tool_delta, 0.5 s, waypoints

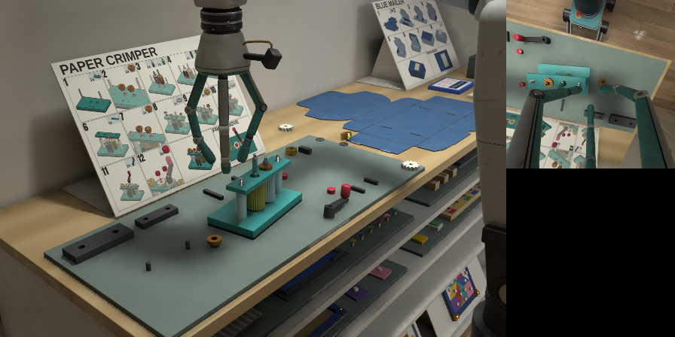R -46 337 804, 0 100 1, -85 1 -52, 41, tips 0 -26 199, 23 14 199, -23 14 200. Base. Camera 485, 0 40 92, 100 1 0

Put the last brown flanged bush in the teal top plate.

R516536570499501536499i500500500m500500500 B500500500
